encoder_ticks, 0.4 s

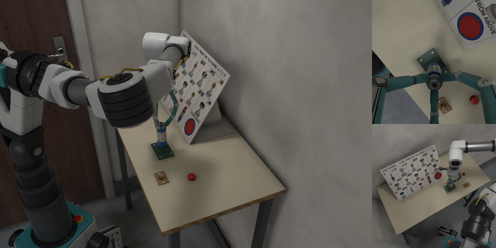R joints 52 117 -46 131 -75 82 -60, 266 -414 122, 0 -1 -100, -18 -98 1, 22, tips 0 -16 199, 15 9 199, -15 10 199. Torso joints 302. Base. Camera -524 -985 875, 68 40 -61, 51 -86 0
2635,3380,1519,3533,1199,2977,1366,22,0,-16,199,15,9,199,-15,10,199,302,0,0,2048

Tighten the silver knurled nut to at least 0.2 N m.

2567,3418,1548,3535,1220,2922,1913,7,0,-1,194,-4,-1,192,3,-3,192,302,0,0,2048
